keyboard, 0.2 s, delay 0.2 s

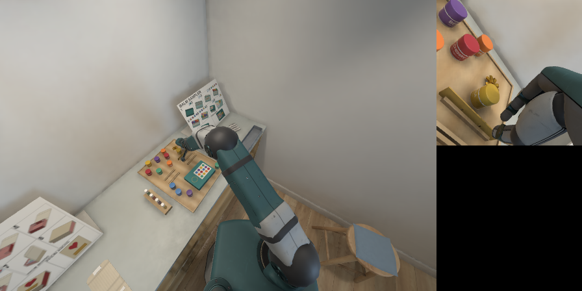R -222 759 592, 7 95 30, -79 -13 60, 2, tips 15 34 124, 16 59 126, 7 43 74. Base. Head 9 51. Camera 815, 0 78 63, 100 0 0

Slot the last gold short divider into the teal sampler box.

> d1 f10 x2 thumb 0 5 0 index 1 -5 0
